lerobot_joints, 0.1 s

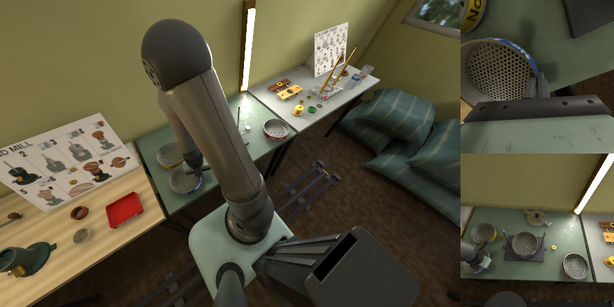R joints -11 25 -2 144 4 11 25, 337 48 40, 0 0 -100, -34 -94 0, 3. Torso joints 473. Camera -9 110 731, 45 -31 -84, -57 -82 0
{"j1.pos": -11.1, "j2.pos": 25.3, "j3.pos": -2.0, "j4.pos": 144.0, "j5.pos": 4.4, "j6.pos": 10.6, "j7.pos": 25.0, "grip.pos": 2, "t1.pos": 473.3}

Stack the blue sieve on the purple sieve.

{"j1.pos": -12.6, "j2.pos": 18.5, "j3.pos": -4.2, "j4.pos": 145.0, "j5.pos": 4.6, "j6.pos": 16.5, "j7.pos": 27.2, "grip.pos": 0, "t1.pos": 473.5}
